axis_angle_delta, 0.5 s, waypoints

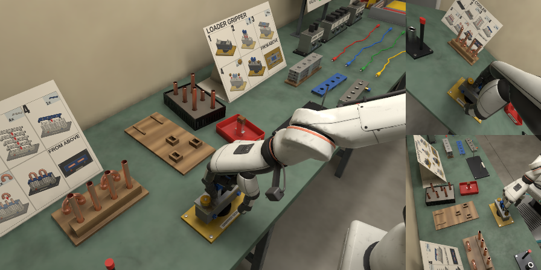R 474 67 110, 1 0 -100, 100 -6 1, 34, tips 21 30 177, 20 107 178, 9 62 105, -14 57 94, -30 55 85. Base. Camera 314 508 724, 35 -67 -66, -88 -47 1

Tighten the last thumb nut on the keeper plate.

position: 2.4 3.8 -0.1; rotation: -0.47 0.86 0.22 0.6; gripper: 3.0; thumb: 0.1 0.0 0.0; index: 0.1 -0.4 0.0; middle: 0.0 0.0 0.0; little: 0.0 0.0 0.0
base: 0.0 0.1 0.1
